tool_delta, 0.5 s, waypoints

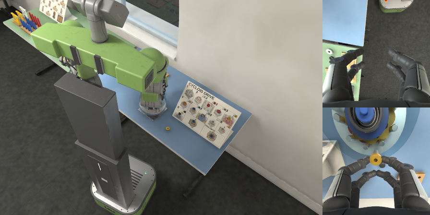R 43 1320 1241, 0 100 0, -76 0 65, 20, tips 18 -19 147, 18 17 146, -18 6 142, -18 -6 142. L -568 1112 1264, 0 100 1, -51 1 -86, 56, tips 19 36 146, 18 -36 146, -18 -36 146, -18 36 146. Base. Camera 1462, 3 78 63, 100 -4 0

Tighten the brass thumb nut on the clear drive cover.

R513484499501500633485t500515494i500480492m500493497r500507497 L500500500500500500501t500500500i500500500m500500500r500500500 B500500500
